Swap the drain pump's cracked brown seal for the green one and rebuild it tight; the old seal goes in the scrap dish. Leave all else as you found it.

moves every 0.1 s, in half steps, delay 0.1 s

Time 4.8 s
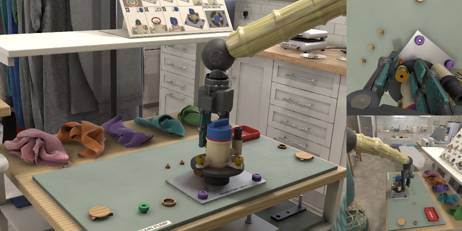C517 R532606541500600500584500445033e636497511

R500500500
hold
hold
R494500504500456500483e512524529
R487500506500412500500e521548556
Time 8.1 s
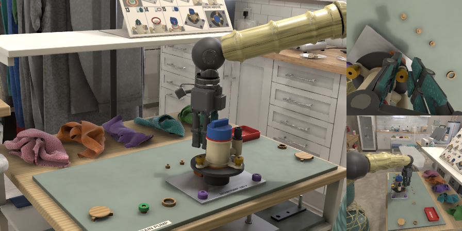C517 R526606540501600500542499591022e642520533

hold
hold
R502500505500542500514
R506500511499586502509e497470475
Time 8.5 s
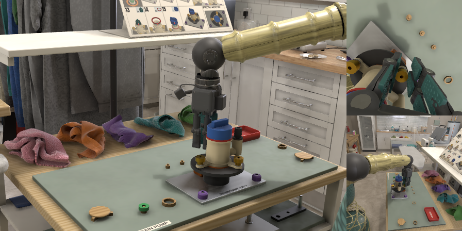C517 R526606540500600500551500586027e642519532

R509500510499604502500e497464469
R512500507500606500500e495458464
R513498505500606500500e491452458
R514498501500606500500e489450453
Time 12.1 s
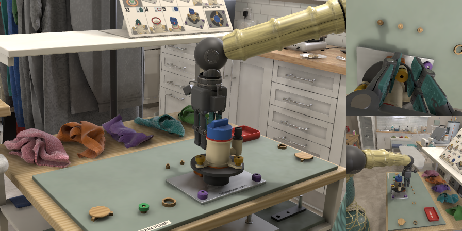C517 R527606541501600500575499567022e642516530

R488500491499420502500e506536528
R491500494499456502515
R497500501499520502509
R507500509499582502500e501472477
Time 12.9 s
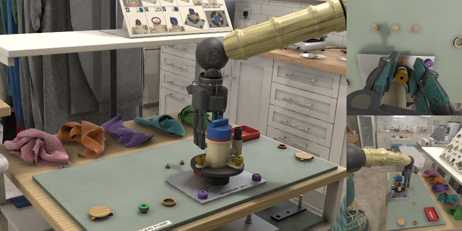C517 R529607542500600499599500516031e641509524

R517496496501616498500e483442440
R514498493501608498500e479444440
R509500495500568500500e486466460
R503498497500526500500e495486485
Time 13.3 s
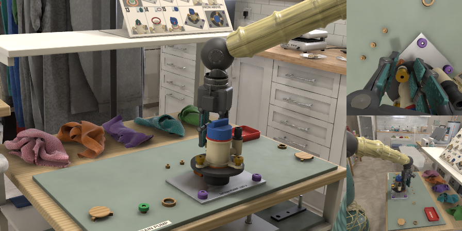C517 R532606541500600500584500446031e637499513

R502500501
hold
R498498499502490501484
R495498502502454501500
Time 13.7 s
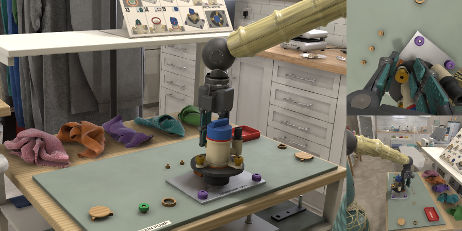C517 R532606541500600500585500447027e638499513

R490500505500416500500e517546550
R485500505500398500500e519558561
R482500502500394500500e514556557
R481500499500394500500e509552549
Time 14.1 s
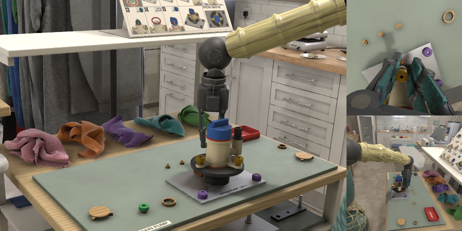C517 R529606542500600500599500513022e641509524

R483500495499394502504e508550544
R484500492499394502500e507548542
R485500488499398502500e507544537
R489500489499420502500e507534526
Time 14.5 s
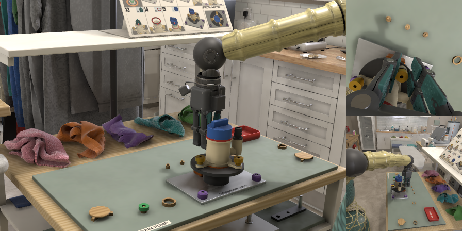C517 R526606541501600500561499579022e642518532

R494502493499456502515e505520515
R499502502499518502509e503498497
R507500509499574502500
R509498510500600500500e498460467
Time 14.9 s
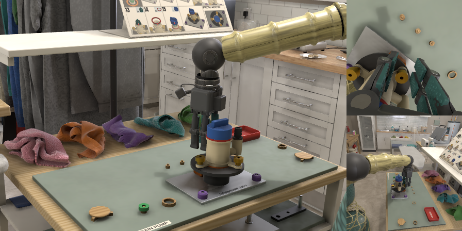C517 R526607541500600500567500575031e642518532

R512496507500606500500e497456464
R515498506500608500500e496454460
R516498502500606500500e494452455
R515498500500604500500e489450451
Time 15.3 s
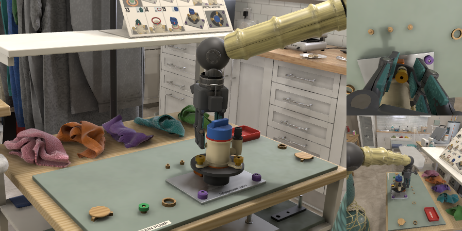C517 R529606542500600500600500504031e641508523

R514498497500602500500e484448447
R512498496500580500500e485458456
R505500498501544498484e491478475
R496500500501480498500
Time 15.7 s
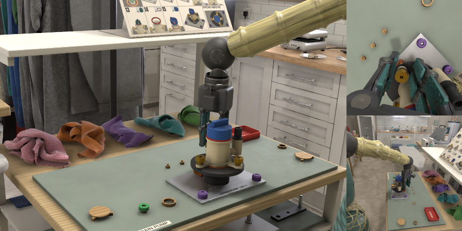C517 R532606542500600500586500449029e638500514

R488500504500424500500e514540542
R484500502500398500500e519554557
R483500500500392500500e515554555
R484500498499392502500e513552550
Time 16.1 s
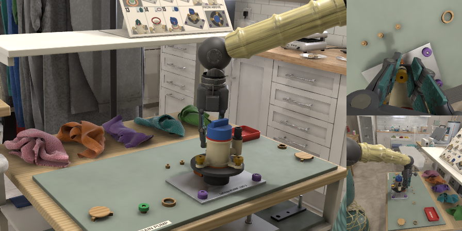C517 R529606542501600500599499513022e641509524

R485498494499392502504e512550546
R487498490499392502500e509550542
R489498489499398502500e508546535
R493498491499422502500e507534526
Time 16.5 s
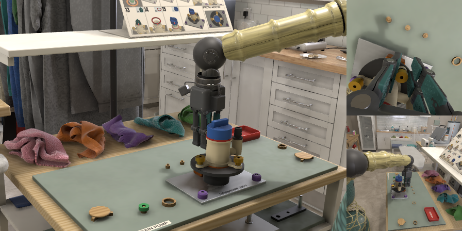C517 R526606541500600501561499579022e642519532

R496498494499454502515
R501498503497518501509
R508500507498576499500e499474480
R512500509500602500500e499464470
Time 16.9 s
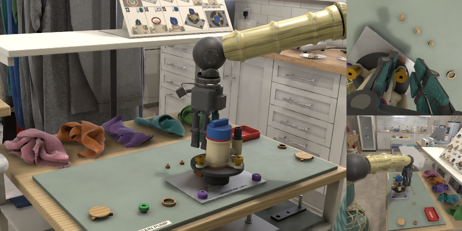C517 R526606541500600500567500575031e642518532

R512500507500606500500e498458463
R513500505500606500500e495454459
R514498503500606500500e492450456
R515498500500606500500e487448450
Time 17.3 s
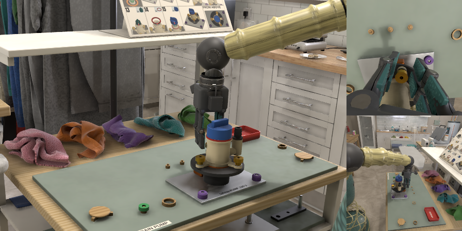C517 R529606543500600500600500504031e641509524

R515498495501602498500e484448447
R511498494501578498500e487460456
R506498496500544500484
R497500501500478500500
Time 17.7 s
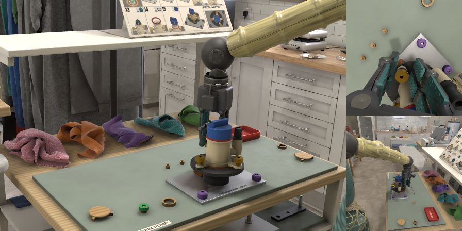C517 R532606542500600500586500450031e639500515

R487500506500416500500e516544547
R483500504500388500500e518560563
R482500502500382500500e515560560
R482500497500382500500e510556551
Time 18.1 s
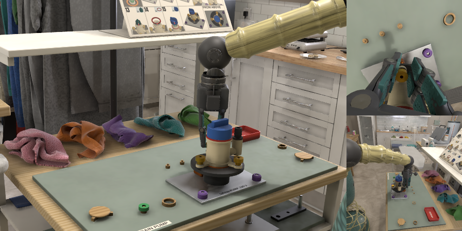C517 R529606542501600500598499520022e641511525

R483500493499382502504e508554546
R485500490499382502500e507550542
R488500487499390502500e508546535
R493500491499432502500
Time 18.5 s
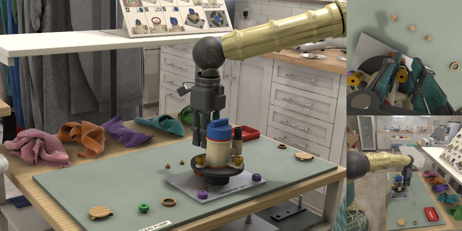C517 R526606540501600500550499587022e642520534

R497500497499474502500
hold
hold
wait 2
R502500505499544502515
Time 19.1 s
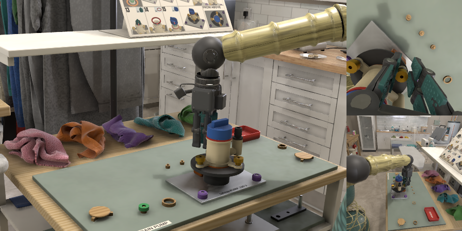C517 R526606540500600500540499592022e643522535

R507500509499588502509e500470478
R509502510500604500500e498464471
R512500509500606500500e494458465
R513498505500606500500e495454459
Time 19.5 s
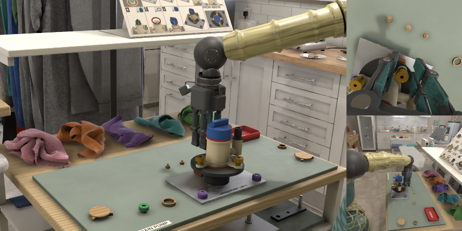C517 R527606542500600500586500552031e642514529

R514496501500606500500e492450454
R515498500500606500500e489448451
R516498498500602500500e486448447
R512498496500578500500e487460456
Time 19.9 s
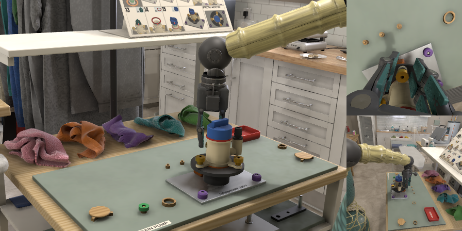C517 R530606542500600500597500475031e640503518

R507498494500544500484e491478475
R496500499501482498500e504510512
R490500505501424498500
R485500505500398500500e516554553
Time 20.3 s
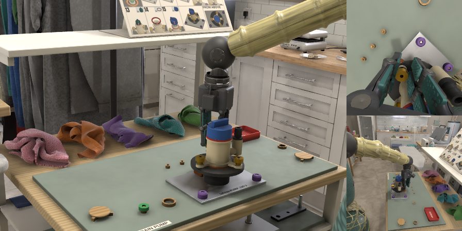C517 R531606542500600500593500464022e640504519

R482502502499392502500e513556555
R483502500499390502500e510554551
R484502496499392502504e508550546
R485502494499392502500e507550542
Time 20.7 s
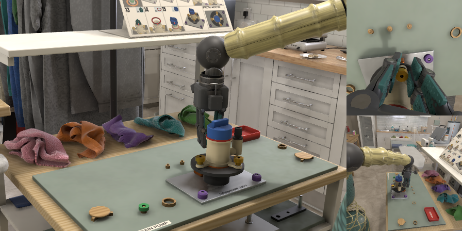C517 R528606542501600500591500541022e642515529

R486502492499396502500e505546536
R488502491501420503500e504536527
R493502495501454503514
R497502503499516502509
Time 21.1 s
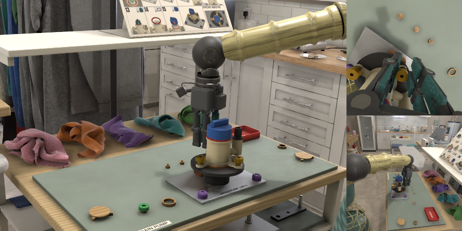C517 R526606540501600500548499588026e643522535

R503498508499574502500e500474478
R512496509502600501500
R517498507500606500500e501458466
R515498506500606500500e499458463
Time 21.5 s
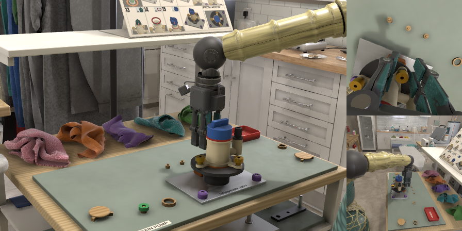C517 R527606542500600500586500552031e642514529

R516500504500606500500e495454457
R515498500500606500500e491450451
R515496495500600500500e487450450
R510498495500580500500e486460458
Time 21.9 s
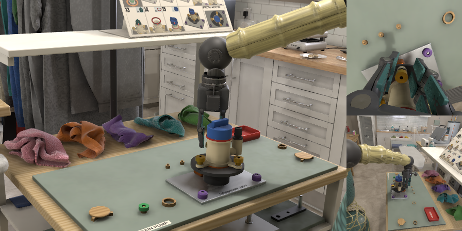C517 R531606542500600500597500475031e641504519

R505500498500546500484e491476475
R497500501500482500500e502510512
R490500505500424500500e513540544
R483500504500396500500e515554555
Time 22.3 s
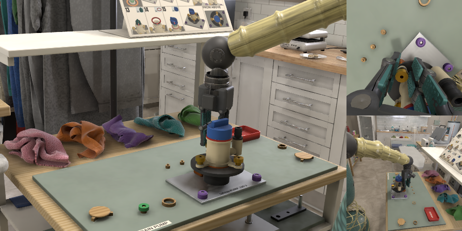C517 R531606542500600500593500464022e641505520

R483500500502392501500e512554552
R482500497502392501500e510552547
R483502493500392500504e505550543
R484502492499392502500e504548538
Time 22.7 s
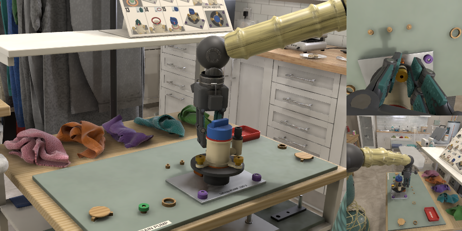C517 R528605542501600500591499541022e642515530

R487502489499398502500e504542534
R491502490499420502500e504534527
R494502493499454502514e504522517
R499502502499520502509e501498498
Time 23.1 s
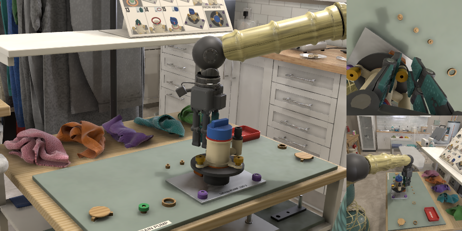C517 R526606540500600500548499588026e643522535

R507500509499582502500
R511496511500610500500e499458465
R514498508500616500500e498456463
R517500507500616500500e495450457
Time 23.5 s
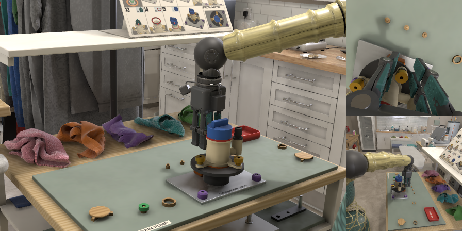C517 R527606542500600500588500547031e642514528

R519498501500616500500e494446450
R519496497500618500500e488444444
R516498493500610500500e484444442
R509498495500568500500e487464463
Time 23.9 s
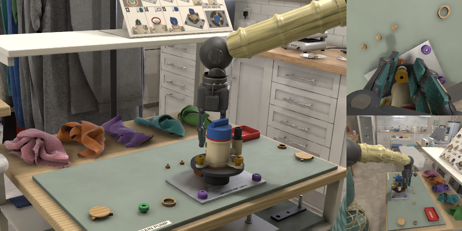C517 R531606542500600500593500462031e640502517

Re494488487
hold
hold
hold
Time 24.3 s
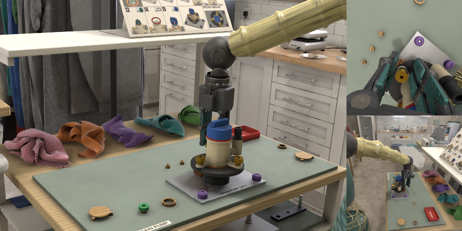C517 R532606542500600500583500445031e640501515

R500500500
R497500501500476500484
R490500503500434500500e511534537
R486502503500404500500e514550553
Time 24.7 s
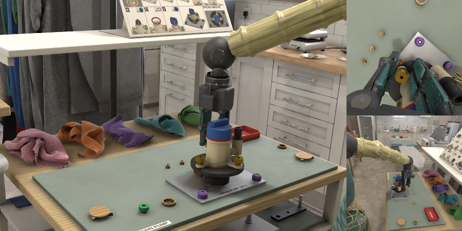C517 R532606542500600500590500457023e641504519

R482502502500394500500e512554552
R481502499500394500500e507552548
R483500495500394500500e506550545
R483500493502394501504e505546541
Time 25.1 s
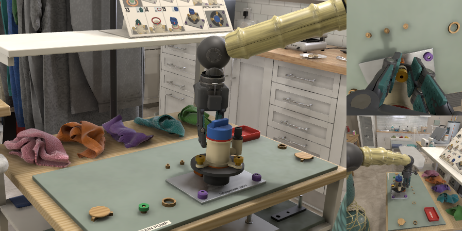C517 R528606542501600500595499533022e642515529

R485502490499394502500e505544536
R488502491499408502500e504538529
R492502493499436502500e505526519
R496502499499486502514e504510506
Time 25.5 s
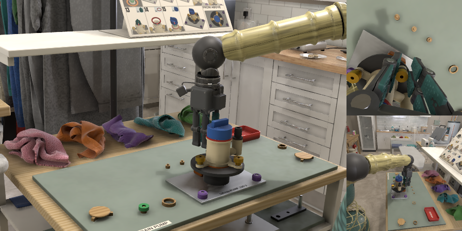C517 R526606540501600500551499586022e643522535

R502500507499550502509
R507498509500592500500e501466475
R512496507502604501500e501460470
R515500506502606501500e499456463
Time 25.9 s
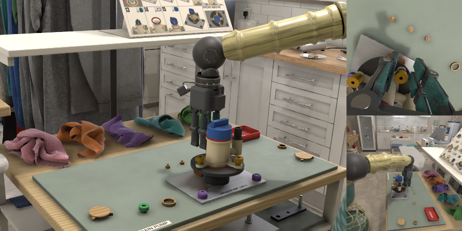C517 R527606542500600500581500559031e643516531

R516500504500606500500e497454458
R514498501500606500500e492452454
R514498497500604500500e489448451
R512498496500590500500e488454454
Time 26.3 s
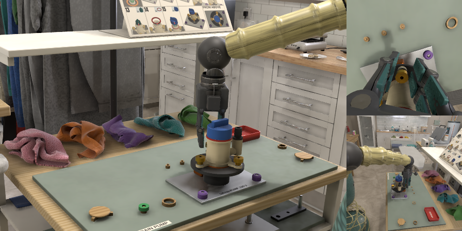C517 R530606543500600500599500484031e641506521

R509498495500566500500e489466463
R503500499500514500484e497494492
R494500504500450500500
R487500506500408500500e514548551
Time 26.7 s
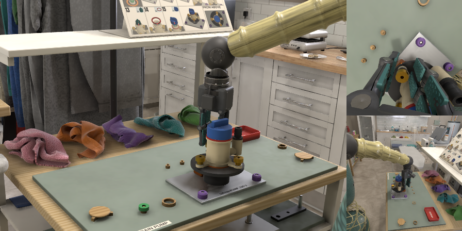C517 R531606542500600500590500457027e641504519

R483500504500394500500e513556555
R483500500500392500500e509554549
R484500496502392501500e507550543
R486500492501392503504e505548541
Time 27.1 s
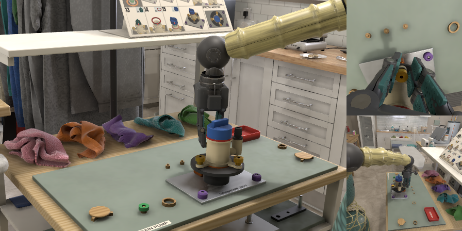C517 R528606542501600500595499532022e643515529

R487500490499394502500e505544536
R489502489500408500500e502538529
R494502493499434502500
R498502499499486502514
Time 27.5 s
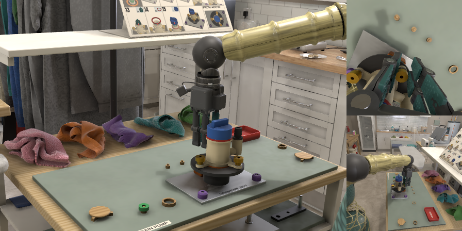C517 R526605540501600501550499586022e643523535

R503502508500550500509e498482488
R507500509500592500500
R510498508500606500500e498460467
R513498505500606500500e499460465
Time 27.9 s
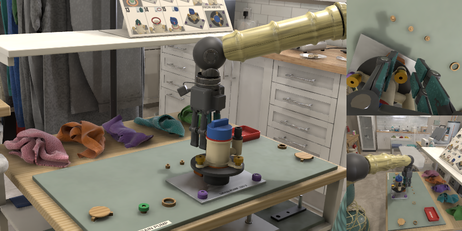C517 R527606542500600500580500559036e643517531

R516498504500606500500e498456461
R517498500500606500500e496450455
R517496496500606500500e491448451
R512498496500592500500e488454454
